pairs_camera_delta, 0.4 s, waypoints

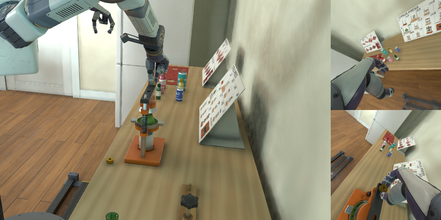R -49 -111 1226, -7 92 37, 22 -35 91, 18, tips 15 30 124, 24 64 125, 7 61 125, -10 43 56, -22 42 51. L -308 -392 1573, -6 92 38, -90 11 -42, 52, tips 15 -13 124, 24 -80 125, 7 -80 125, -10 -40 66, -21 -39 60. Base. Camera 636, 7 -92 -38

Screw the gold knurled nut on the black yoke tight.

R: position x=-2 y=-2 z=+0 rotation rx=+0.4 ry=-3.7 rz=-1.4 grip=+1 thumb thumb_x=+0 thumb_y=-2 thumb_z=+0 index index_x=+0 index_y=+2 index_z=+0 middle middle_x=+0 middle_y=+2 middle_z=+0 ring ring_x=+0 ring_y=+0 ring_z=+0 little little_x=+0 little_y=+0 little_z=+0 | L: position x=-1 y=+0 z=+0 rotation rx=+0.0 ry=+0.0 rz=-0.1 grip=+1 thumb thumb_x=+0 thumb_y=+0 thumb_z=+0 index index_x=+0 index_y=+0 index_z=+0 middle middle_x=+0 middle_y=+0 middle_z=+0 ring ring_x=+0 ring_y=+0 ring_z=+0 little little_x=+0 little_y=+0 little_z=+0 | base forward=+0 left=+0 turn_left=+0.0
